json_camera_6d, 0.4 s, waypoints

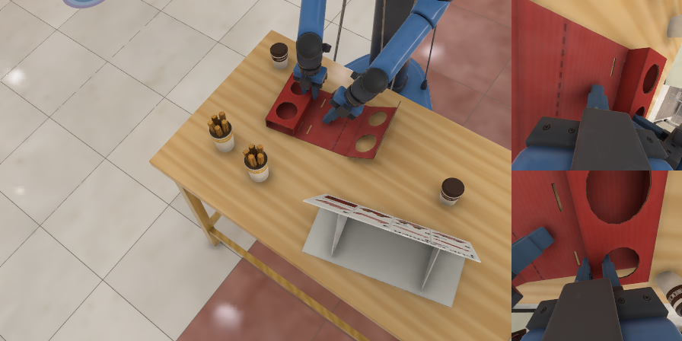R 179 -252 1703, 11 47 88, -89 -34 30, 23. L 230 -166 1674, -49 40 77, -81 -55 -23, 0. Camera 1436, -12 -47 -88
{"right": {"position": [0.179, -0.252, 1.703], "rotation": [-0.440, 0.815, -0.377, -0.891, -0.344, 0.298], "gripper": 0.023}, "left": {"position": [0.230, -0.166, 1.674], "rotation": [-0.332, 0.733, -0.593, -0.805, -0.548, -0.227], "gripper": 0.000}}

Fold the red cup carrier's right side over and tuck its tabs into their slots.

{"right": {"position": [0.179, -0.251, 1.703], "rotation": [-0.442, 0.814, -0.376, -0.890, -0.345, 0.298], "gripper": 0.038}, "left": {"position": [0.231, -0.165, 1.678], "rotation": [-0.335, 0.735, -0.590, -0.808, -0.546, -0.221], "gripper": 0.000}}
